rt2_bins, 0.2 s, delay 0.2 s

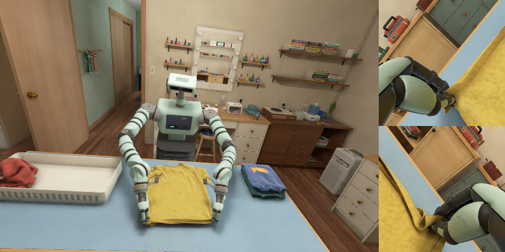R 779 -144 834, 21 5 -98, 96 21 21, 0, tips 13 39 102, 19 45 104, 7 47 104. L 778 163 834, 21 -5 -98, -96 20 -21, 0, tips 17 -38 103, 19 -48 106, 6 -42 103. Base. Camera 1287 -68 1514, -91 12 -41, 8 99 11

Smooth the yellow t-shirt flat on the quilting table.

0 128 128 128 128 128 128 255 128 128 128 128 128 128 128 128 128 128 128 128 128 128 128 255 128 128 128 128 128 128 128 128 128 128 128 128
